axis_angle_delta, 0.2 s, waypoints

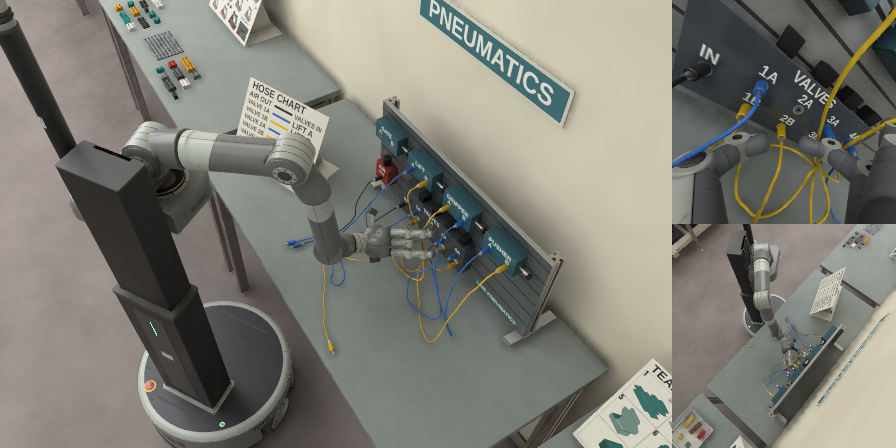R 393 -625 100, 69 -70 -20, -49 -65 57, 34, tips 0 -29 159, 30 122 159, 0 28 160, -30 122 159. Base. Camera -720 -960 1515, 57 31 -76, 45 -89 -2

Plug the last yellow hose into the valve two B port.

position: -3.5 2.8 1.4; rotation: 0.54 0.58 -0.60 4.3; gripper: 3.8; thumb: 0.0 -0.3 -0.1; index: 0.0 0.3 -0.2; middle: 0.0 0.0 0.0; ring: 0.0 0.3 -0.3
base: 0.0 0.0 0.0
